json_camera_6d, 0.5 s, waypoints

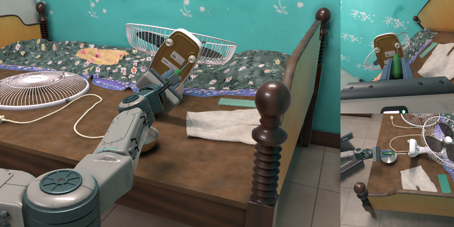R 9 -101 1005, 39 -45 80, 72 69 4, 20. Camera 1007, -2 -92 -39
{"arm": {"position": [0.009, -0.101, 1.005], "rotation": [0.576, -0.562, -0.594, 0.721, 0.692, 0.044], "gripper": 0.020}}

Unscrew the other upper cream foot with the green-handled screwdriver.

{"arm": {"position": [0.010, -0.100, 1.008], "rotation": [0.799, -0.273, -0.536, 0.470, 0.840, 0.272], "gripper": 0.000}}
